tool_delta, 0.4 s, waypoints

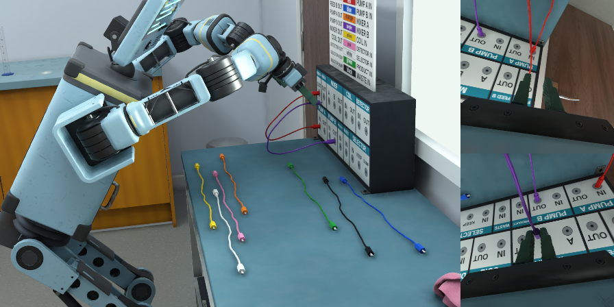R 218 490 1933, 64 77 8, -14 1 99, 13. L 140 468 2110, 61 77 17, -27 0 96, 24. Base. Camera 1540, -2 32 95, 100 6 0

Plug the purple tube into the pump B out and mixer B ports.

R498511503500500500487 L503520493499500500500 B500500500
